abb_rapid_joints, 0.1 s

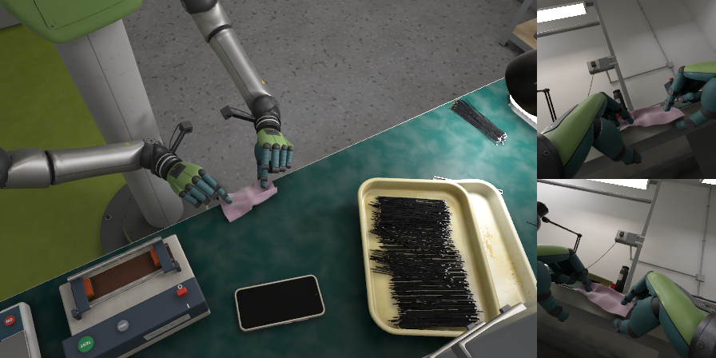R joints 19 17 -93 79 -85 -80 135, 415 28 3, 84 29 -46, 51 -13 85, 20, tips 15 14 124, 16 55 127, 6 43 74, -10 40 66, -21 39 60. L joints -15 12 -8 82 -34 43 55, 439 123 1, 62 -63 -47, -52 12 -85, 39, tips 10 3 124, 21 -58 126, 6 -43 74, -10 -40 66, -21 -39 59. Camera 796 -202 783, -39 37 -85, 66 75 2
T_ROB_R: MoveAbsJ [18.8,17.5,-92.5,79.4,-84.6,-79.7,135.2], vmax, fine, tool0;
T_ROB_R: g_MoveTo 20.1;
T_ROB_R: Set_thumb [15.2,14.3,124.4];
T_ROB_R: Set_index [16.2,55.3,126.6];
T_ROB_R: Set_middle [6.2,43.5,74.4];
T_ROB_R: Set_ring [-10.1,40.2,65.8];
T_ROB_R: Set_little [-21.3,38.9,59.6];
T_ROB_L: MoveAbsJ [-14.9,12.2,-7.5,81.8,-34.4,43.1,55.4], vmax, fine, tool0;
T_ROB_L: g_MoveTo 38.6;
T_ROB_L: Set_thumb [10.5,3.0,124.1];
T_ROB_L: Set_index [21.4,-57.9,126.4];
T_ROB_L: Set_middle [6.4,-43.3,74.2];
T_ROB_L: Set_ring [-10.2,-40.0,65.6];
T_ROB_L: Set_little [-21.4,-38.8,59.4];

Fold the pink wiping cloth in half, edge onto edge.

T_ROB_R: MoveAbsJ [18.8,17.4,-92.5,79.3,-84.4,-79.7,135.1], vmax, fine, tool0;
T_ROB_R: g_MoveTo 11.0;
T_ROB_R: Set_thumb [15.2,22.3,124.4];
T_ROB_R: Set_index [16.8,51.9,125.8];
T_ROB_R: Set_middle [6.1,43.9,73.8];
T_ROB_R: Set_ring [-10.2,40.1,65.9];
T_ROB_R: Set_little [-21.1,38.9,59.7];
T_ROB_L: g_MoveTo 36.5;
T_ROB_L: Set_thumb [11.0,3.0,124.9];
T_ROB_L: Set_index [20.3,-54.4,125.6];
T_ROB_L: Set_middle [6.4,-43.3,74.3];
T_ROB_L: Set_ring [-10.2,-39.9,65.6];
T_ROB_L: Set_little [-21.1,-38.8,59.4];
